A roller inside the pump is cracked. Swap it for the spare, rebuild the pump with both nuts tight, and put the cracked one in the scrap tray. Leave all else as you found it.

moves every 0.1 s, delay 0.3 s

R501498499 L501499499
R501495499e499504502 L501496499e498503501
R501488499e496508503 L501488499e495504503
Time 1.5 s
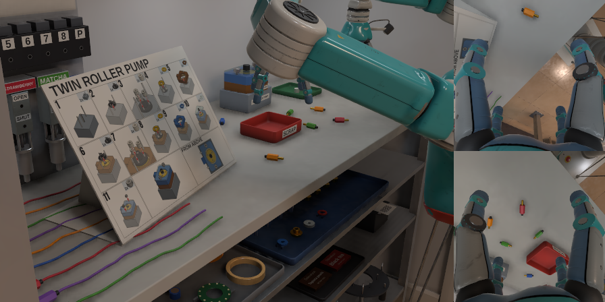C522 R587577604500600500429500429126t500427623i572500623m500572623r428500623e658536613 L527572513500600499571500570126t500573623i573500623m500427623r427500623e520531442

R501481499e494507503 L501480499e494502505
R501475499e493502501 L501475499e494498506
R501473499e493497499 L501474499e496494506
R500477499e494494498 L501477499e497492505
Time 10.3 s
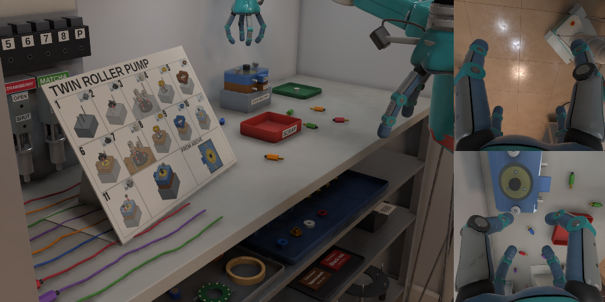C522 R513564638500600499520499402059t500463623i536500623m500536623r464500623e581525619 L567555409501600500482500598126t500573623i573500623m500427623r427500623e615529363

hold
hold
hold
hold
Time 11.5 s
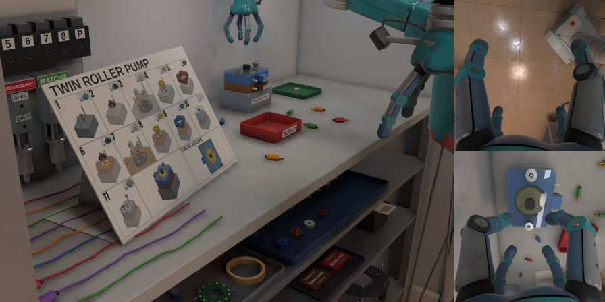C522 R512565644500600500520500402059t500463623i536500623m500536623r464500623e577527616 L567555409501600500482500598126t500573623i573500623m500427623r427500623e615529363

R506505507500545500500t500510497i485500496m500485496r515500496
R505505506500545500500t500502500i498500500m500498500r502500500
R505504506500546500500t500510496i487500495m500487495r513500495
R505504506501546500500t500520490i474500485m500474485r526500485
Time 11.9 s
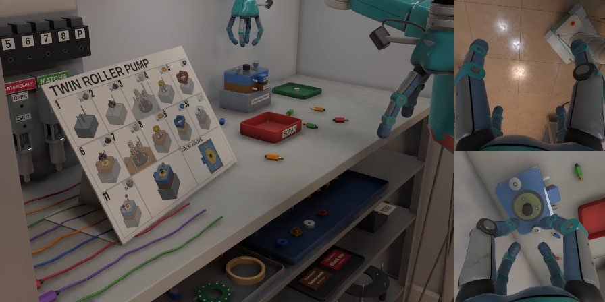C522 R514568647500600500460500409035t500476622i524500622m500524622r476500622e579527618 L567555409501600500482500598126t500573623i573500623m500427623r427500623e615529363

R505503506501546501500t500497501i504500502m500504502r496500502
R505502506500546501500m500512506e505498503
R506502507500546500500t500487506
R505502506500546500500
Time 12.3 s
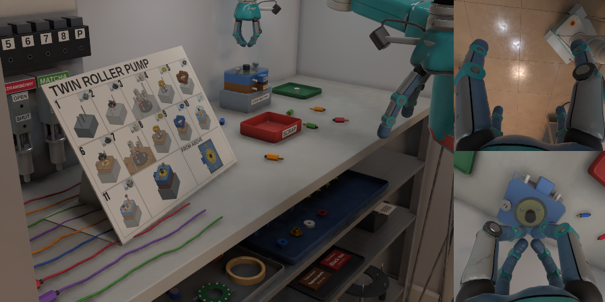C522 R516570649500600500411500455006t500489617i508500616m500508616r492500616e581528620 L567555409501600500482500598126t500573623i573500623m500427623r427500623e615529363

R505502506500546501500
R505502507500546501500r499500500
R506502507500546500500m500501500
R505502506500546500500
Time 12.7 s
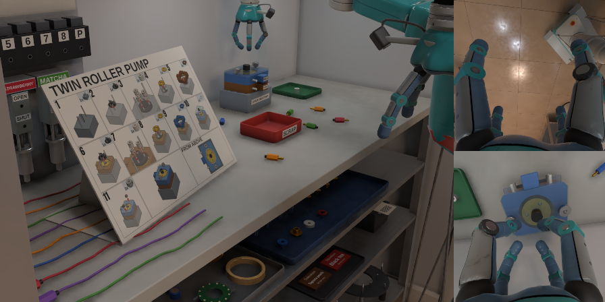C522 R518572652500600500402500522034t500476623i524500623m500523623r476500623e582528621 L567555409501600500482500598126t500573623i573500623m500427623r427500623e615529363

R505502506501546500500e503498502
R505502506501546500500e503496501
R505502506500545501500e503499503
R505503506500545501500
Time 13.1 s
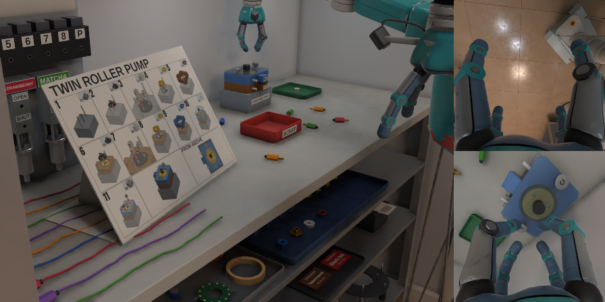C522 R520573655500600500439500580035t500476623i524500623m500524623r476500623e583528622 L567555409501600500482500598126t500573623i573500623m500427623r427500623e615529363

R506505507500545500500
R505506506500540500500
R504507504500532500500
R502505502500518500500
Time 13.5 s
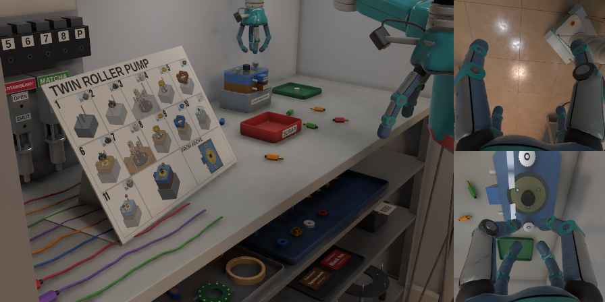C522 R522575657500600500503500600035t500476623i524500623m500524623r476500623e585528623 L567555409501600500482500598126t500573623i573500623m500427623r427500623e615529363

R501501501
hold
hold
R502504501
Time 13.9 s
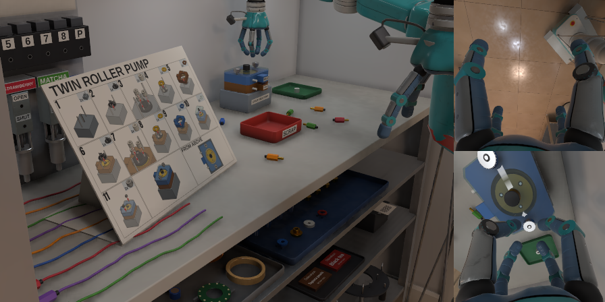C522 R522578658500600500533500595035t500476623i524500623m500524623r476500623e585529624 L567555409501600500482500598126t500573623i573500623m500427623r427500623e615529363

R502509501500500501500
R502513501
R501513500
R501512500
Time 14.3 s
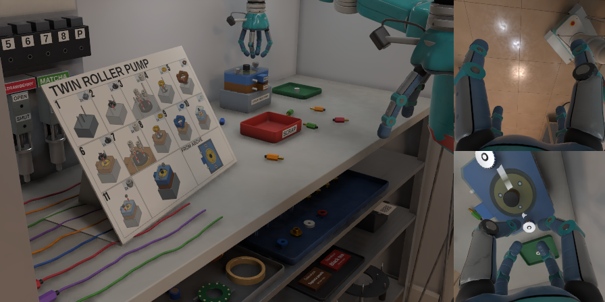C522 R523580659500600500532500595035t500476623i524500623m500524623r476500623e586530625 L567555409501600500482500598126t500573623i573500623m500427623r427500623e615529363

R501509500
R501505500
hold
hold
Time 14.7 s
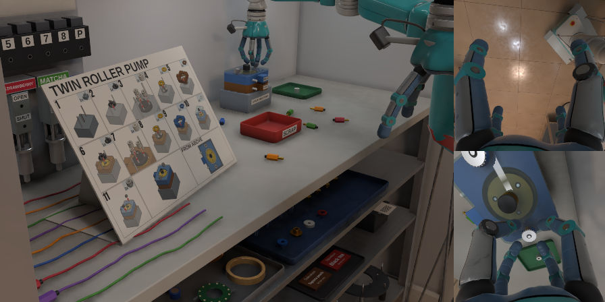C522 R523586659500600500532500595035t500476623i524500623m500524623r476500623e587532626 L567555409501600500482500598126t500573623i573500623m500427623r427500623e615529363

Rt500504500i496500500m500496500r504500500
Rt500511500i488500500m500489500r511500500
Rt500504499i493500498m500493498r506500498
Rt500502500i498500500m500497500r502500500
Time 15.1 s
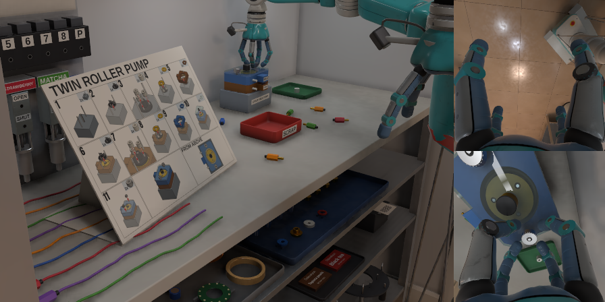C522 R523586659500600500532500595033t500477623i524500623m500524623r476500623e587532626 L567555409501600500482500598126t500573623i573500623m500427623r427500623e615529363

Rt500504500i496500500m500495500r504500500
Rt500504501i497500501m500497501r503500501
Rt500504500i496500500m500496500r504500500
Rt500504498i494500497m500492496r506500497
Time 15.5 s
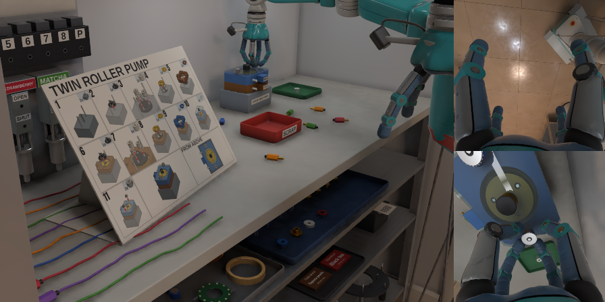C522 R523586659500600500532500595020t500483623i517500623m500517623r482500623e587532626 L567555409501600500482500598126t500573623i573500623m500427623r427500623e615529363

Rt500510493i485500491m500483490r515500491
Rt500511493i484500490m500482489r517500490
Rt500511494
R501498500
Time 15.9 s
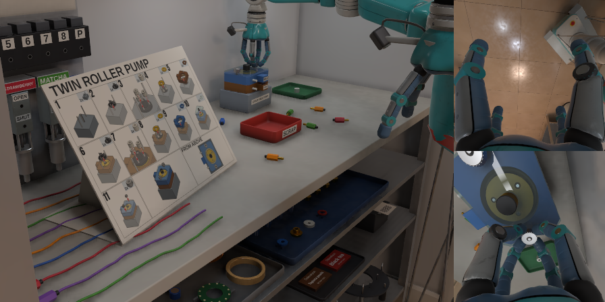C522 R523586659500600500532500595015t500486623i514500622m500514623r485500623e587532626 L567555409501600500482500598126t500573623i573500623m500427623r427500623e615529363

hold
hold
R501498500500479500500
R501498499500457500500
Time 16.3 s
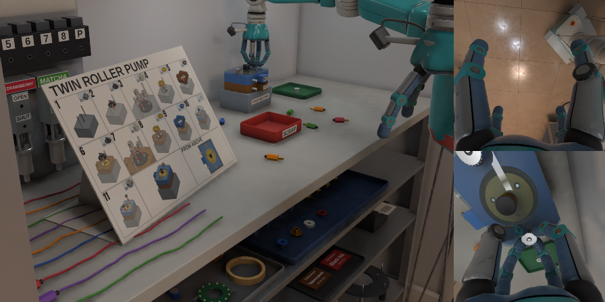C522 R523586659500600500532500595014t500486622i513500622m500514623r485500622e587532626 L567555409501600500482500598126t500573623i573500623m500427623r427500623e615529363

R501498499500448500500e500498500
R501498499500447499500
R501498499500447499500
R501498499500447500500
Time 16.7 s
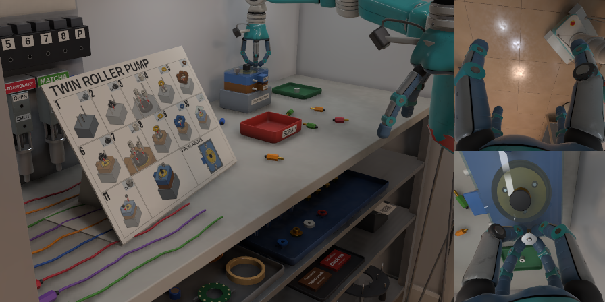C522 R523586659500600500482500598014t500487622i513500622m500514622r485500622e587532626 L567555409501600500482501598126t500573623i573500623m500427623r427500623e615529363

R501498499500447500500i486500492m500483490
R501498499500448500500t500512493i484500491m500480489r518500490
R501498499499448500500t500511494i486500492m500483490r516500491e500499500
R501498499499447499500i485500492m500482490r517500491
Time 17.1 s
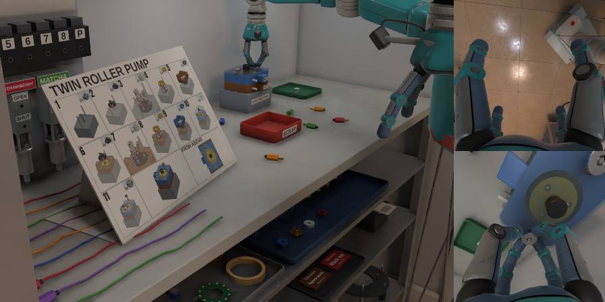C522 R523586659500600501417499556014t500487622i513500622m500514622r485500622e588532626 L567555409501600500482501598126t500573623i573500623m500427623r427500623e615529363

R501498499500447499500t500513493i482500490m500479488r520500489
R502498499500447500500t500515491i480500488m500477485r522500486
R502498499500447500500t500516490i479500487m500476484r523500485
R502498499500447500500
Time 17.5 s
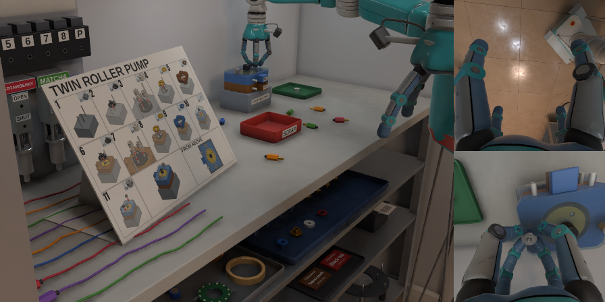C522 R523586659500600500402500481014t500487622i513500622m500514622r485500622e588532627 L567555409501600500482500598126t500573623i573500623m500427623r427500623e615529363

R502498499499447499500m500476485e499500499
R502498499500447499500
R502498499500448500500
R502498499499448500500
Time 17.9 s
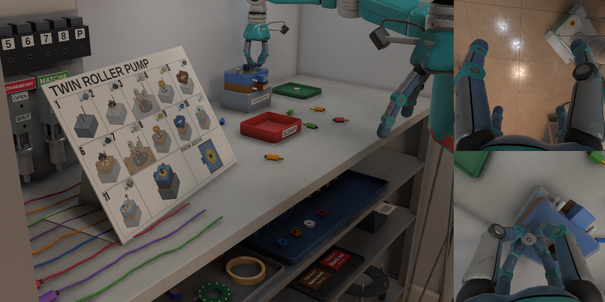C522 R523586659500600500444500417013t500487622i512500622m500514622r485500622e588533627 L567555409501600500482501598126t500573623i573500623m500427623r427500623e615529363

R502498500500447499500
R502498500500447499500t500512493i485500491m499482490r518500490e499500499
R502498500500447499500t500504498i494500497m500493497r506500497
R502498500500451500500t500499500i501500500m500501500r499500500
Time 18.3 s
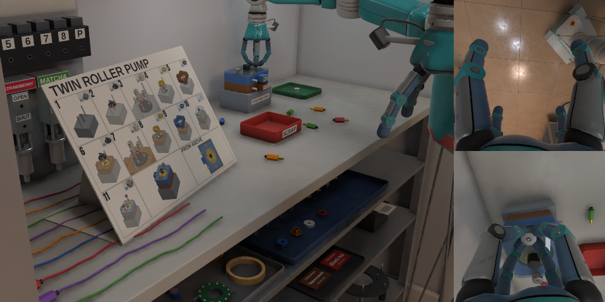C522 R523586659500600500520500402013t500487622i513500622m500513622r486500622e588534627 L567555409501600500482501598126t500573623i573500623m500427623r427500623e615529363

R502498500500469500500t500498500i502500500m500502500r498500500
Rt500497500i503500500m500503500r497500500
R501499500500498500500t500497500i504500500m500504500r497500500
Rt500493500i507500500m500508500r493500500
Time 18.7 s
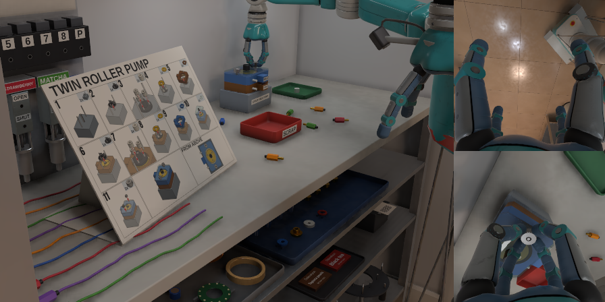C522 R523586659500600500575500434018t500484623i514500622m500515623r483500623e588534627 L567555409501600500482500598126t500573623i573500623m500427623r427500623e615529363

Ri507500500r494500500
R501499500500503500500i506500501
R501499500500520500500m500503501r498500501
R501498500500541500500
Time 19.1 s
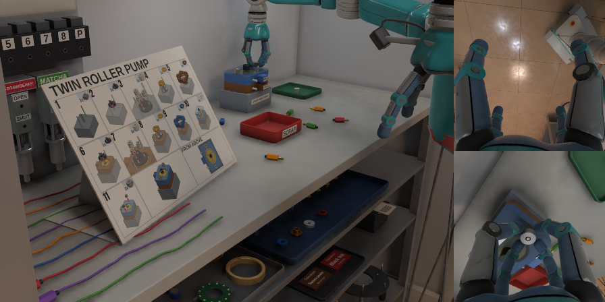C522 R523586659500600500577500436030t500478623i520500622m500521622r478500622e588534627 L567555409501600500482500598126t500573623i573500623m500427623r427500623e615529363

R501498500500551500500e498498499
R500499500500553500500
R500499500501553501500
R501499500501553501500
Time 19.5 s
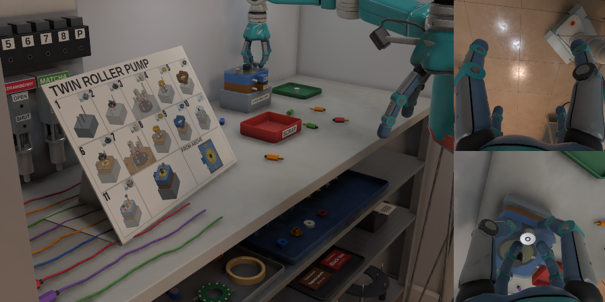C522 R523586659500600500536500407034t500476623i524500623m500524623r476500623e588534627 L567555409501600500482500598126t500573623i573500623m500427623r427500623e615529363

R501498500500554500500e499497498
R501498500500554500500
R500498500500553501500
R501499500500553501500
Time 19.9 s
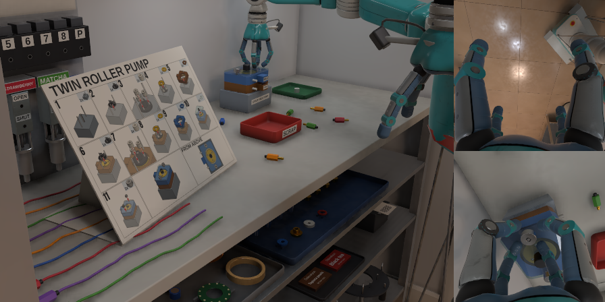C522 R523586659500600500458500409034t500476623i524500623m500524623r476500623e588533627 L567555409501600500482500598126t500573623i573500623m500427623r427500623e615529363

R501499500500554500500
R500498500500554500500
R500498500500553500500e498496497
R501499500500553500500
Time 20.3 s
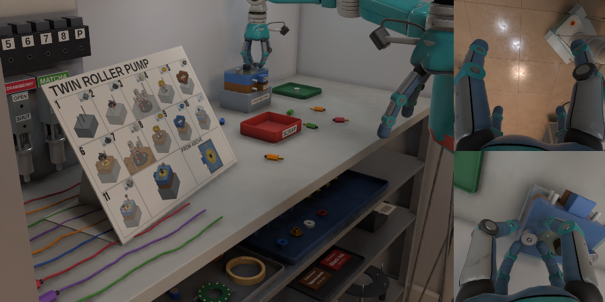C522 R523586659500600500406500467034t500476623i524500623m500524623r476500623e588533627 L567555409501600500482500598126t500573623i573500623m500427623r427500623e615529363

R501498500500554501500
R501499500500554501500
R501499500500553500500
R500499500500553500500
